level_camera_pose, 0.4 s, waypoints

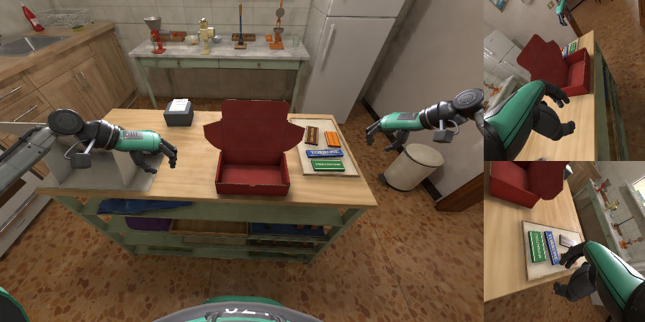R 454 411 454, 12 98 13, -73 0 68, 36, tips 15 22 124, 23 72 125, 6 72 125, -10 40 66, -22 39 60. L -225 398 347, 13 99 6, -89 14 -43, 36, tips 15 -22 124, 24 -72 126, 6 -72 125, -10 -40 66, -21 -39 60. Base. Head 2 45. Camera 1394, 0 73 68, 100 0 0
R614603364512598513427500568036t500500500i500500500m500500500r500500500l500500500 L444599337513599506411514457036t500500500i500500500m500500500r500500500l500500500 B500500500 E500500

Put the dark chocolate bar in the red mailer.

R614603364512599512427500568036t499500500 L444599337512599506411513457036i500499500 B525425615 E499500
